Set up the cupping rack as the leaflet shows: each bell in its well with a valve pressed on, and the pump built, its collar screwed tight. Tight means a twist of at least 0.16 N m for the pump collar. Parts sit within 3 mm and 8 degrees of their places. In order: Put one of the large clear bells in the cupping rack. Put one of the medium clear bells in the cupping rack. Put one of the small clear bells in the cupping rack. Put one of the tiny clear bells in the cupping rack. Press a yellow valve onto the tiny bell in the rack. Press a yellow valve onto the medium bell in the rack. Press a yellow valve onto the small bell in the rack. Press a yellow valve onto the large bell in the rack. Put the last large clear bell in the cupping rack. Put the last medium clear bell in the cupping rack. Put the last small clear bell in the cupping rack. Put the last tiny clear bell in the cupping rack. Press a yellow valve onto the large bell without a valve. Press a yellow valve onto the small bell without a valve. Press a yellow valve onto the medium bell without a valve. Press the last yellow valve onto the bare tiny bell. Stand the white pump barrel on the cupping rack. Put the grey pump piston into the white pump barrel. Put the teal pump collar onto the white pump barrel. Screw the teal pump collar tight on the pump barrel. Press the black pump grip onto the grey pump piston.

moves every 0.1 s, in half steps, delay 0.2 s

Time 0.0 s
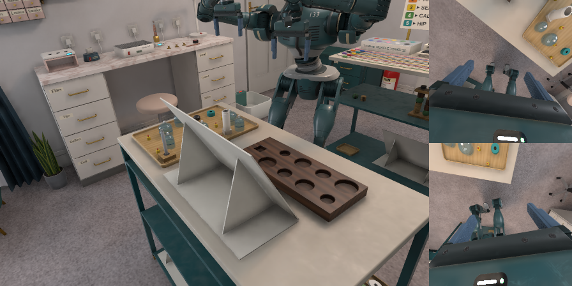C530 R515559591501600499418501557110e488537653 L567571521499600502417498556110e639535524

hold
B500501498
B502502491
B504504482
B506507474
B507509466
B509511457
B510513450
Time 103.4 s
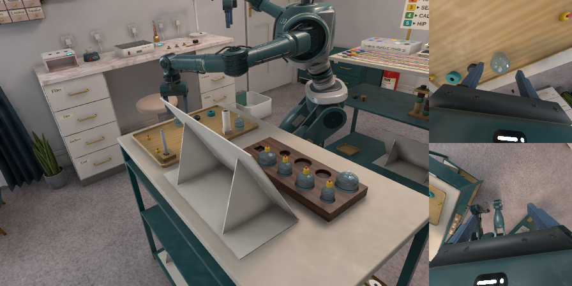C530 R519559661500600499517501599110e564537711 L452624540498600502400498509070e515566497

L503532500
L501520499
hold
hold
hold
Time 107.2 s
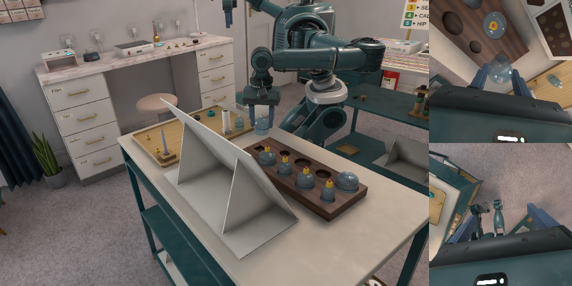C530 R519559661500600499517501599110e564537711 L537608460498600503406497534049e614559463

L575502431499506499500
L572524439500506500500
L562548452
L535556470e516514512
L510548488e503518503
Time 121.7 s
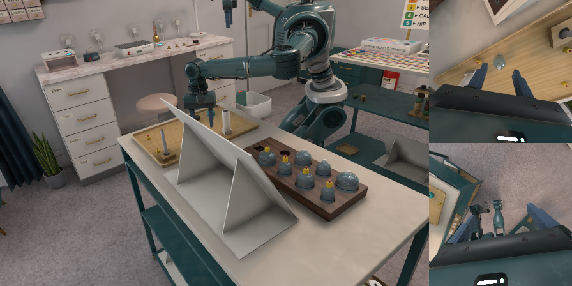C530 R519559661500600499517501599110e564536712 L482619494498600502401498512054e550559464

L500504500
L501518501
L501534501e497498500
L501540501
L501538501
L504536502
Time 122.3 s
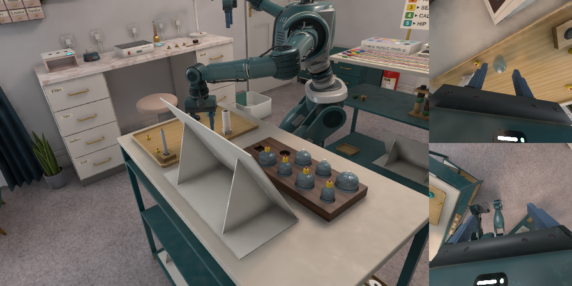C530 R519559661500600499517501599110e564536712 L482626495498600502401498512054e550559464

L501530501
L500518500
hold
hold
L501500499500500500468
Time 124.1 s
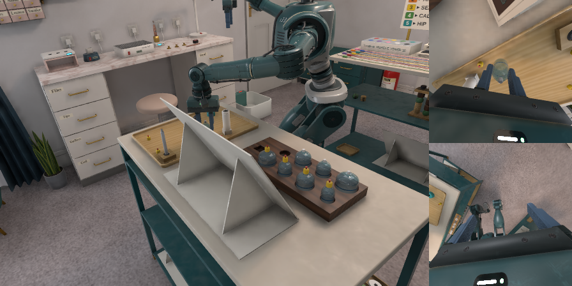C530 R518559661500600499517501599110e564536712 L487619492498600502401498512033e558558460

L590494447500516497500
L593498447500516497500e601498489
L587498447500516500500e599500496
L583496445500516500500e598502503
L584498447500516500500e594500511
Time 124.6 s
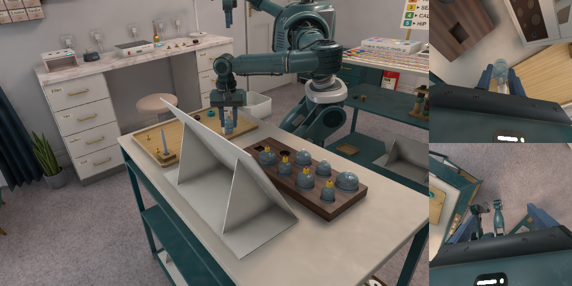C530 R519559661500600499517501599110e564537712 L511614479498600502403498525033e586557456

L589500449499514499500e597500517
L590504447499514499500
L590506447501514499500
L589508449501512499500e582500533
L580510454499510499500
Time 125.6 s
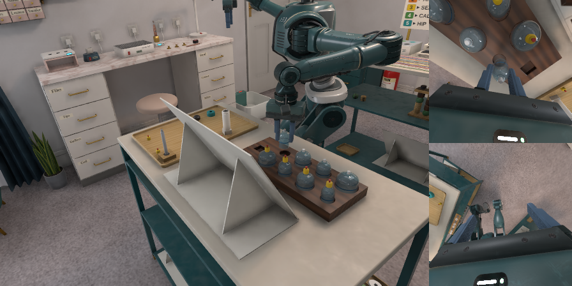C530 R519559661500600499517501599110e564536712 L551620455499600502410498544033e623556467

hold
L500506500
L500512500
L500516500
L500520500
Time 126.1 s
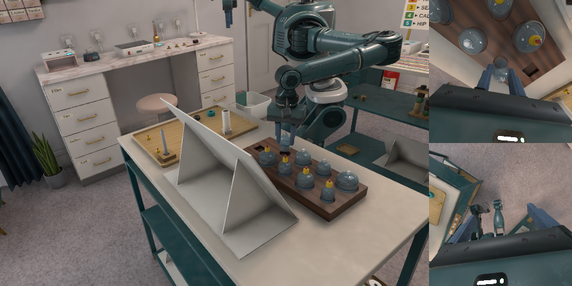C530 R519559661500600499517501599110e564536712 L551622455499600502410498544033e623556467

L500520500e501508499
L500518500e501508499
L499518499e497504497
L500524497e497508500
L499516499e499504499
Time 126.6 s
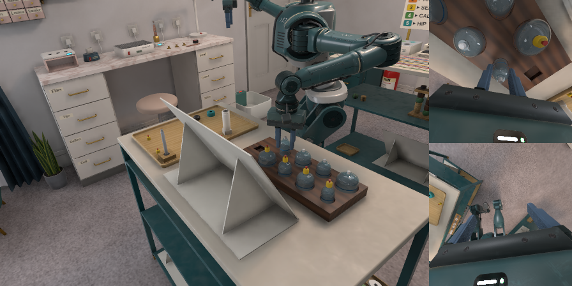C530 R519559661500600499517501599110e564536712 L551626455499600502410498544033e622557467

hold
hold
hold
L499502499500500500514
L499502499500500500511
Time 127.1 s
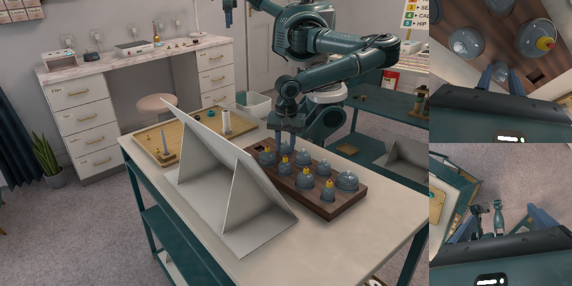C530 R519559661500600499517501599110e564536712 L551628455499600502410498544033e622558467

L500500500
hold
hold
L500498500
L500490500
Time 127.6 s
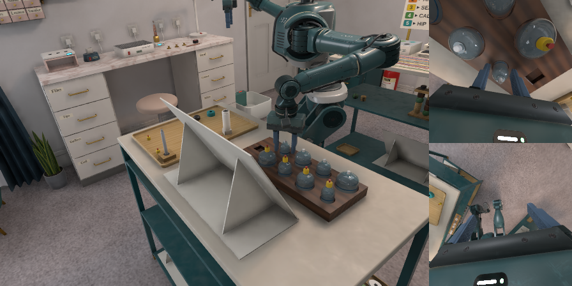C530 R519559661500600499517501599110e564536712 L551628455499600502410498544044e622558467

L500464500
L500438503
L495418513e507492505
L486412529e497496500
L474442557500506500500e483496491
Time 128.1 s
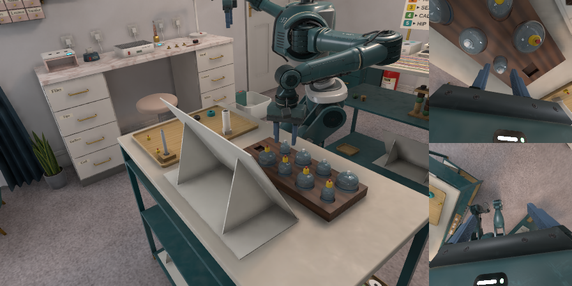C530 R519559661500600499517501599110e564536712 L550616456499600502410498544044e623556467

L460482583500512500500e467498482
L452508598500514500500e452502474
L449518604503514500500
L448520603503514500500
L450518600500514500500
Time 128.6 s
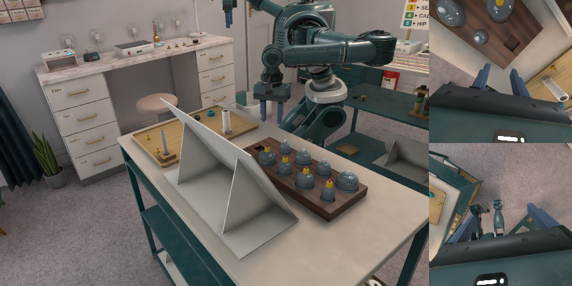C530 R519559661500600499517501599110e564536712 L540610478499600502415498553044e612555462

L452516598500516500500
L455514599501518501500e392510483
L455516596501518501500e386514491
L454518594501516501500
L458522596501516499500
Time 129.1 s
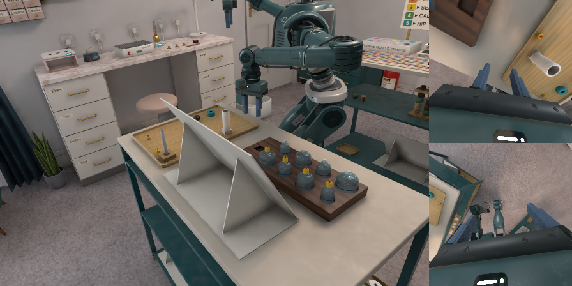C530 R519559661500600499517501599110e564536712 L527615505499600502424498565044e584556456

L459522597501516499500
L459520600501516501500
L460518602501516501500
L459518600501514501500
L459518597500514500500
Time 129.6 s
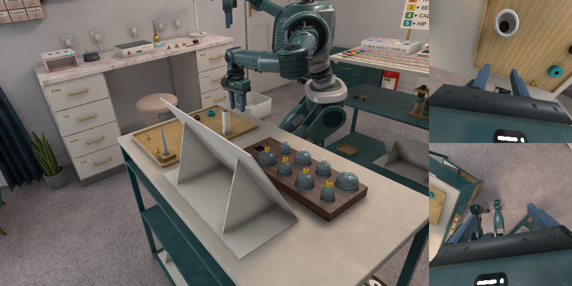C530 R519559661500600499517501599110e564536712 L516620532500600502435498576044e549560464

L462518595500512500500e405510571
L465520592501510501500
L473528574501508501500
L484536550
L493526525501502501500
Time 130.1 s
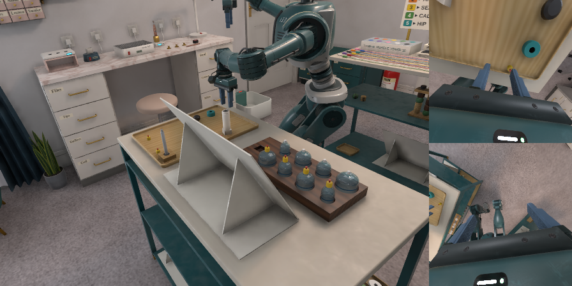C530 R519559661500600499517501599110e564536712 L506626556500600502443498582044e524564483

hold
L500500500
hold
L499502499
L499516499
L497530497
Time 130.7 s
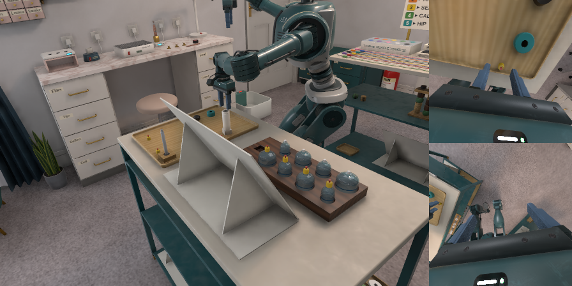C530 R519559661500600499517501599110e564536712 L505630560500600503444498583044e522566486

L496534498
L499528501
L500516500
hold
L500500500
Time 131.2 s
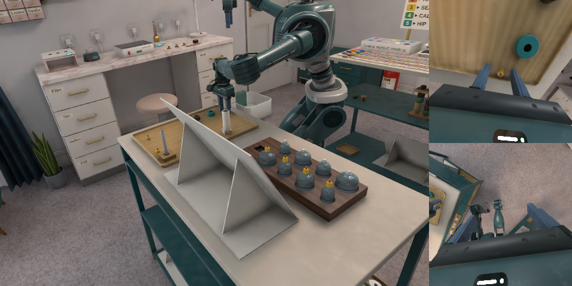C530 R519559661500600499517501599110e564536712 L505637559500600503444498583044e522569487

hold
L500500500500500500462
L500500500
hold
hold
hold
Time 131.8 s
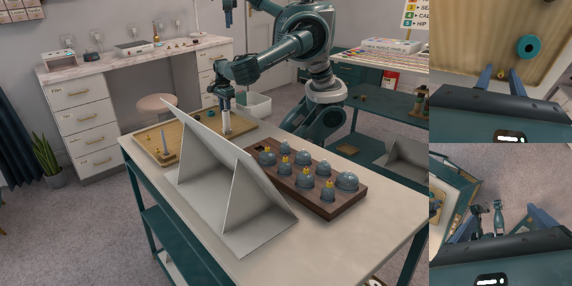C530 R519559661500600499517501599110e564536712 L505637559500600503444498583027e522569487

hold
hold
hold
L502468496
L505436487
L514428462499496499500
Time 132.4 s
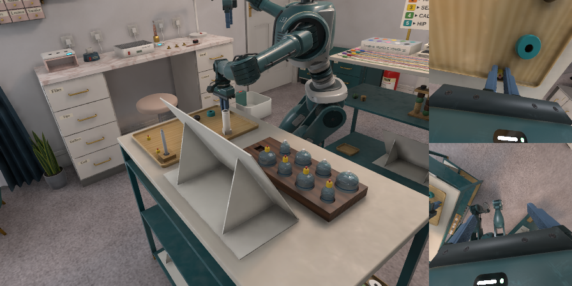C530 R518559661500600499517501599110e564536712 L505634559500600503444497583014e523568486

L525438436499490499500
L533458415500486500500
L538480405500484500500
L538490403499482499500
L538492403499482499500
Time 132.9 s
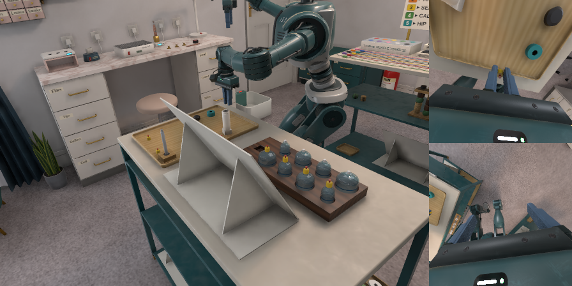C530 R519559661500600499517501599110e564536712 L511621544499600503437497578014e539561470

L539492404499482499500
L541494403500482500500
L542494401500482500500
L545492404499482499500e625486480
L546488406499482499500e622492494
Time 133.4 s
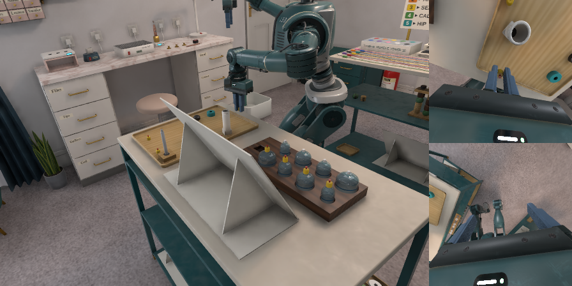C530 R519559661500600499517501599110e564536712 L521619517499600503425497566014e572557457

L546488406500480500500e620492507
L545488404500474500500e611496515
L544488406499470499500
L545490410499470499500
L549492411499470499500
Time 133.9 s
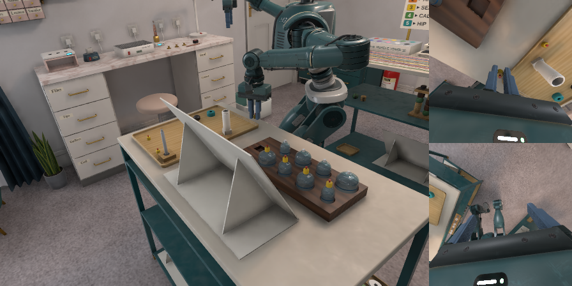C530 R519559661500600499517501599110e564536712 L535615489499600503411497546014e603555459

L552492409500472500500e575496531
L554490405500474500500e568498533
L552490409499476499500e553498528
L550488413497476500500e539498524
L551486410497476500500e533500521
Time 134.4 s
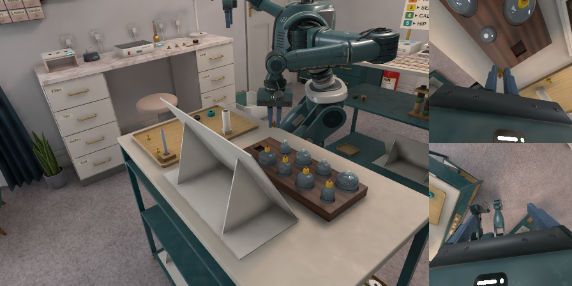C530 R519559661500600499517501599110e564537712 L547613466498600503403497524014e623554467

L552486406499478499500
L552488409500478500500
L553490413500478500500
L555490412499480499500e507502505
L555488409499482499500
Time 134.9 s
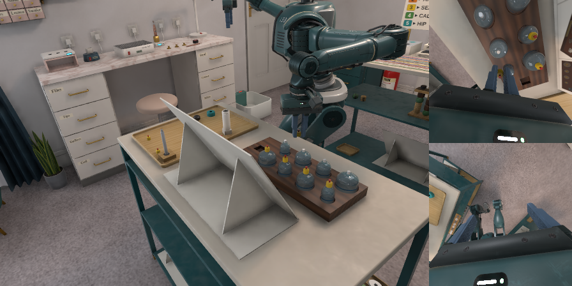C530 R519559661500600499517501599110e564536712 L561609442497600502400497502014e629553472

L552488409497482500500
L551486410497482500500
L549488411499484499500
L545494418499486499500e470506479
L531514445e479512486
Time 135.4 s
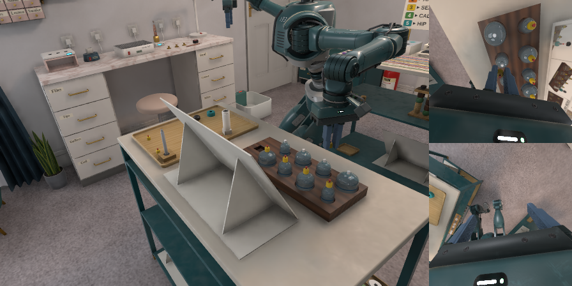C530 R519559661500600499517501599110e564536712 L575606417497600501401498485014e626552469

L514530471
L503524489
L499508499500500500500
hold
hold
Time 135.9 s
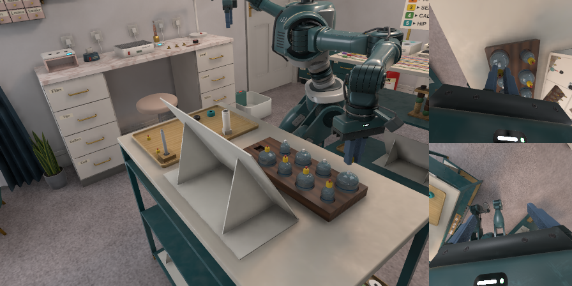C530 R519559661500600499517501599110e564536712 L581610406498600501402498480014e622554467

L501506501
L503516503
L503526500
L500532497
L499532499
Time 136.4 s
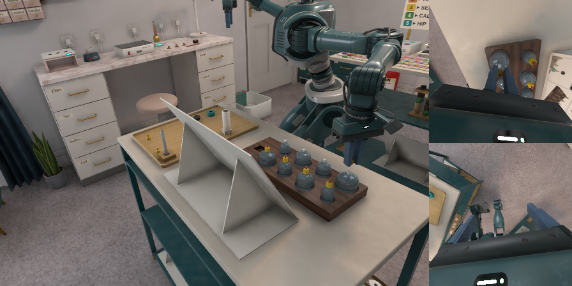C530 R519559661500600499517501599110e564536712 L582613407498600501402498480014e623555467

L497526500
L497514500
L500506500
hold
hold
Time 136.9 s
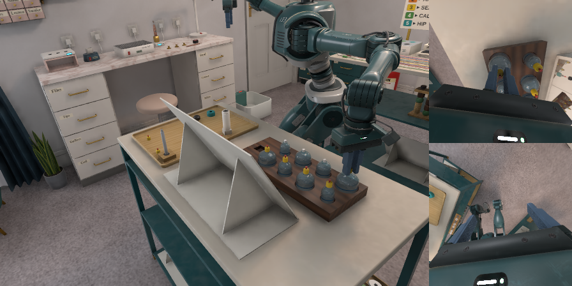C530 R519559661500600499517501599110e564536712 L581618406498600501402498480014e622557467

L500512500
L501518499
L500522500
L500524500
L500520500
hold
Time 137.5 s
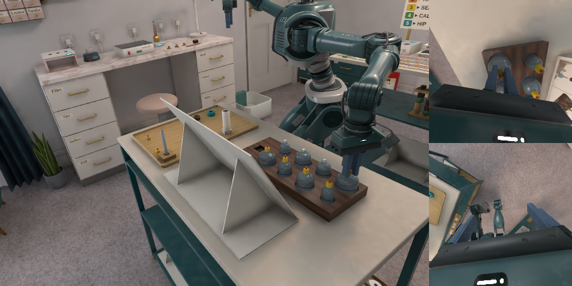C530 R519559661500600499517501599110e564536712 L581620406497600501402498480014e622558467

L500514500
L501508501e503506500
L501506501e503508503
hold
hold
hold
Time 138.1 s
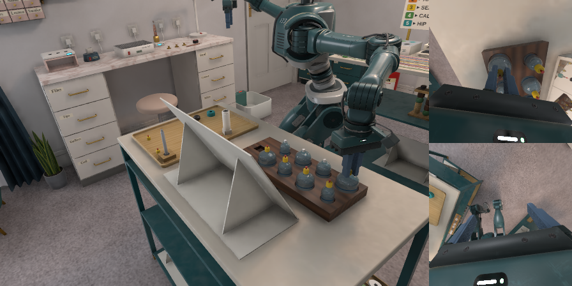C530 R519559661500600499517501599110e564536712 L581620406498600501402498480014e622558467

L500506500500500500521
hold
L501506501
hold
hold
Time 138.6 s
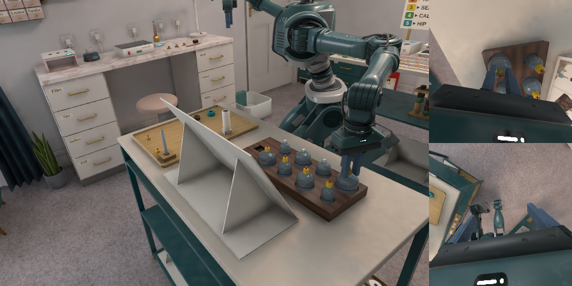C530 R519559661500600499517501599110e564536712 L581620407498600501402498480034e623559467

hold
hold
L500498500
L500492500
L496466501
L488438508
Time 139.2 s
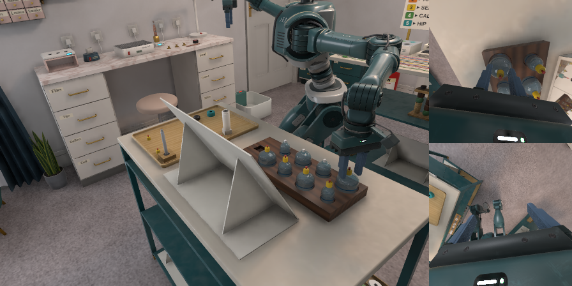C530 R519559661500600499517501599110e564536712 L581620407498600501402498480035e623558467

L465428524
L440434539e494480497
L424462548496508498500
L417490555493516498500
L411504557492518500500
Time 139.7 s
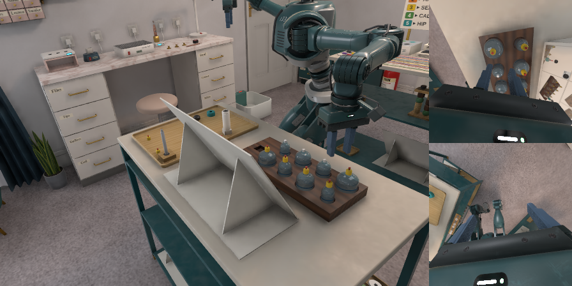C530 R519559661500600499517501599110e564535712 L570604414498600499402498482035e622552467

L408506557492516500500e474504486
L407506558492516500500
L407506561494516500500
L408506563493516501500
L410506561492516500500e449506479
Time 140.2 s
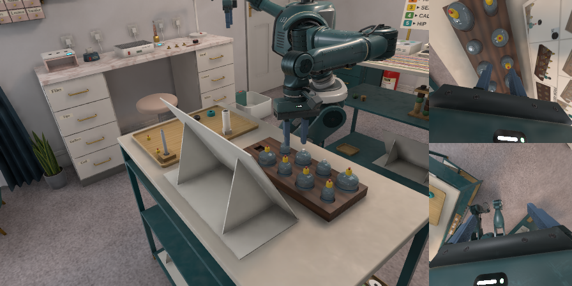C530 R519559661500600499517501599110e564536712 L545605431498600491400498498035e614551463

L407508558492518500500e433510477
L406510557491518502500e430508480
L407512558491518502500e428504484
L408510560490518501500e420506487
L407506558490518501500e417516489
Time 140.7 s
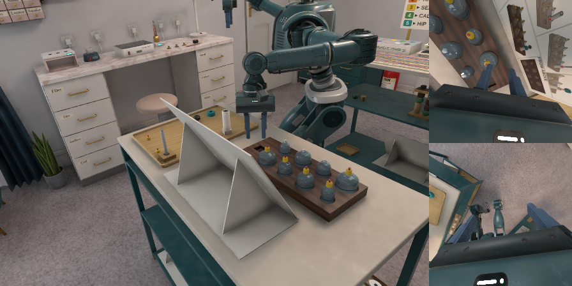C530 R519559661500600499517501599110e564536712 L520608447496598483401498515035e596552458

L406502557490520504500
L407502558490520504500
L408502563491518502500
L407500561493518504500
L407502556491518505500
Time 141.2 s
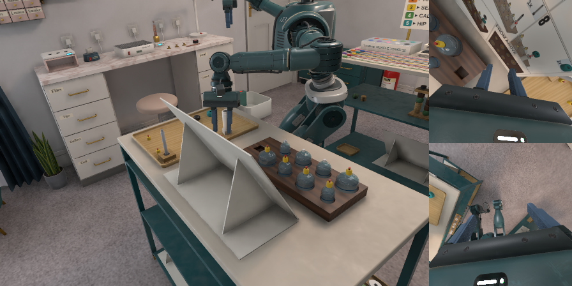C530 R519559661500600499517501599110e564536712 L494609464490596475405499532035e571556457

L404506558490518504500
L404508561490518504500
L405506560491518505500
L407504556493518507500
L407504558493518507500
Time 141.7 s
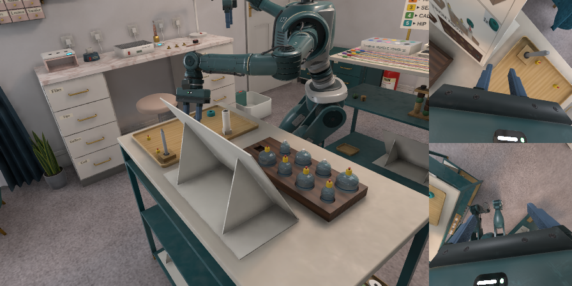C530 R519559661500600499517501599110e564536712 L469611480482594470412499548035e546561466

L408506563493516507500e424502556
L410506564494516505500e425502563
L408502563494516505500
L407504561493516507500
L406508557493516507500
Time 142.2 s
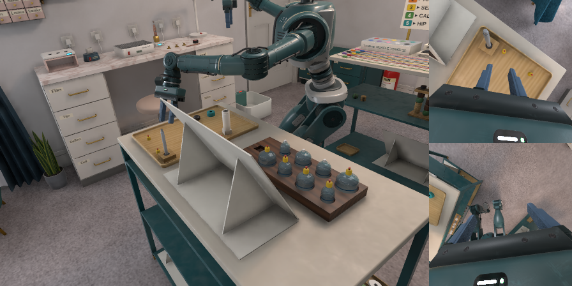C530 R519559661500600499517501599110e564536712 L444612497474591468421499561035e525563483

L417534549494512505500
L433560540
L459572524
L481564509
L494538500
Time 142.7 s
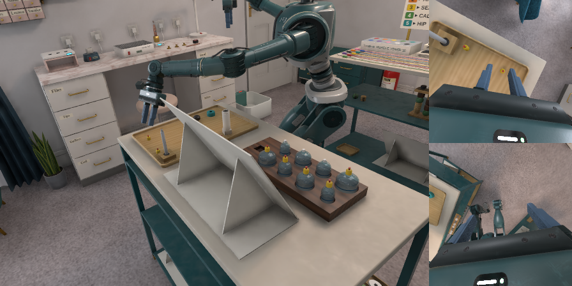C530 R518559661500600499517501599110e564536712 L424625509468589466426499567035e512568505

L499514499
hold
hold
L500518503
L497534506
